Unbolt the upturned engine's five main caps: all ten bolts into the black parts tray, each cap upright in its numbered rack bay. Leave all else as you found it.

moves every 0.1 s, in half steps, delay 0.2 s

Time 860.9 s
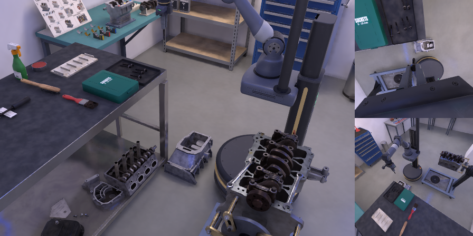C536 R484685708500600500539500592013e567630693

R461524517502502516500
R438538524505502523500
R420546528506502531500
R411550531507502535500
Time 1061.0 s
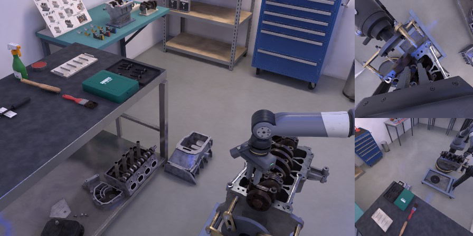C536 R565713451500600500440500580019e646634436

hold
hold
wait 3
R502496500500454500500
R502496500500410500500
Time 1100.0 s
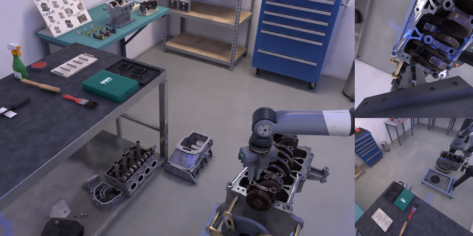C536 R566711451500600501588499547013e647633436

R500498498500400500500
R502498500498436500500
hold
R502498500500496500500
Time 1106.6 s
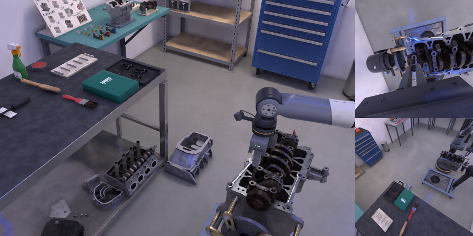C536 R565689451500600500539500592013e649631436

hold
hold
hold
B500496500
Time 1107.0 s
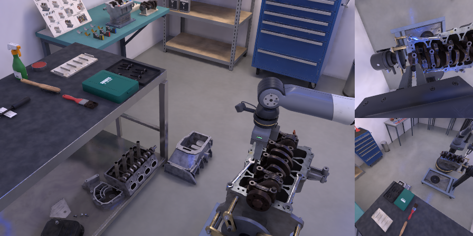C536 R565685450500600500539500592013e649631436

B500489500
B499481500
R503496504 B499473501
B499465501
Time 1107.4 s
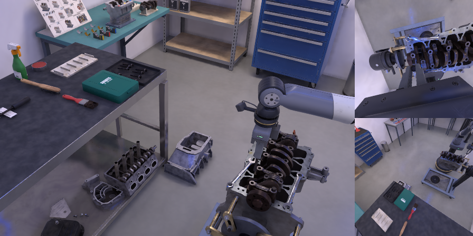C536 R567685454500600500539500592013e651631440

B500457501
B499451501
B499447501
B499441501
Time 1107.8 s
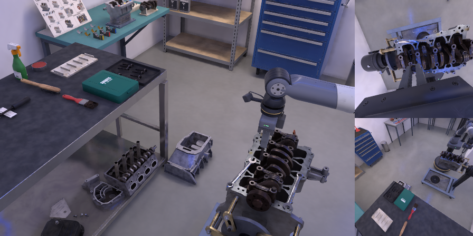C536 R576685469500600500539500592013e659631455

B499436501
B498433501
B498430501
B498429502
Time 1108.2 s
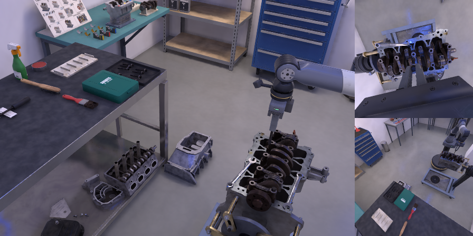C536 R589685492500600500539500592013e672631478

B499430502
B499428501
B499430501
B498431501
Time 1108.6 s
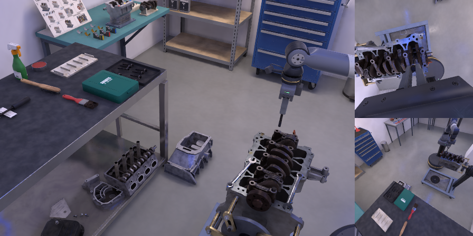C536 R606685522500600500538500592013e687631504

B498435501
B499440501
B499444501
B499449501
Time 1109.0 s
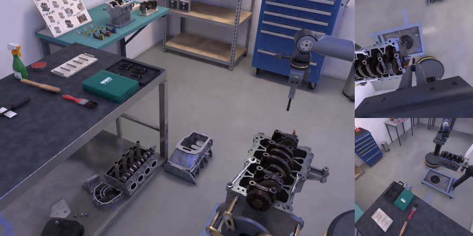C536 R618685543500600500538500593013e701631529

B499454501
B499461501
B499468501
B500476500
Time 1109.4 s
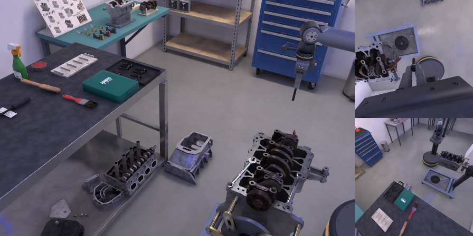C536 R627685560500600500538500593013e710631547

B500484500
B500493500
B503496500
B509491500
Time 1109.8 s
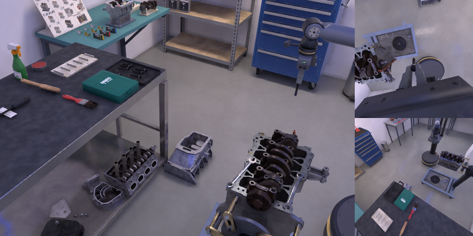C536 R631685566500600500538500593013e714631553

B518482500
B527473500
B534466501
B539461501
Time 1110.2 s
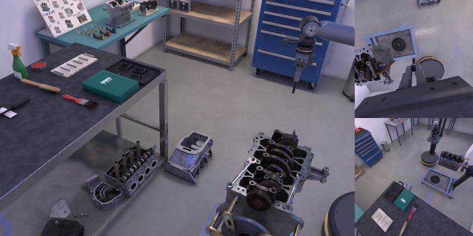C536 R628685575500600500538500593013e711631563

B543457500
B545455500
B545455500
B544456500
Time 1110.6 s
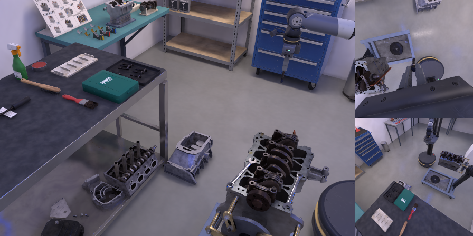C536 R618685604500600500537500593013e703631587

B541459500
B537463501
B531469500
B524477500
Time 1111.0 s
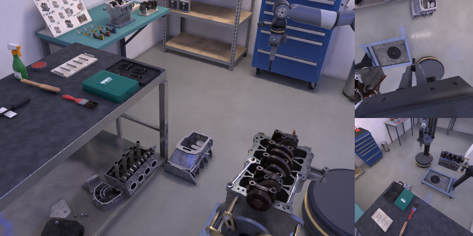C536 R612685624500600500537500593013e695631611

B514486500
B506494500
B505499500
B510500500
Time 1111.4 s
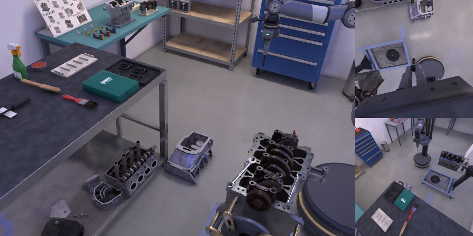C536 R609685633500600500537500593013e693631620

B518500500
B526500501
B533500501
B539500500
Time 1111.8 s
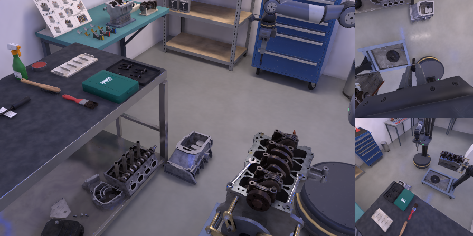C536 R601685637500600500537500593013e686631624

B545500500
B551500501
B556500501
B561500500
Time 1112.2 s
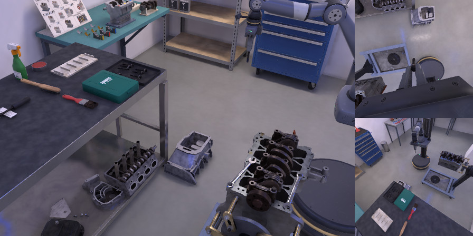C536 R583685646500600500537500593013e669631632

B566500500
B567500501
B570500501
B571500501
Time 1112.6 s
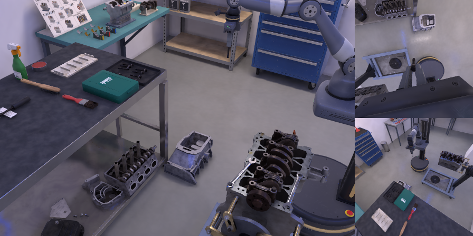C536 R560685657500600500537500593013e644631645

B572500501
B572500501
B572500500
B569500500
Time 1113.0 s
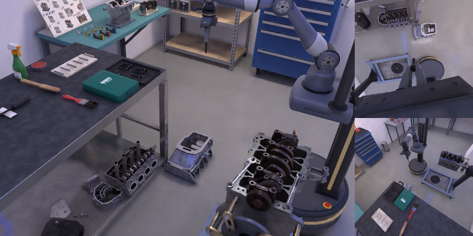C536 R533685671500600500537500593013e616631658

B566500501
B563500501
B560500501
B555500501
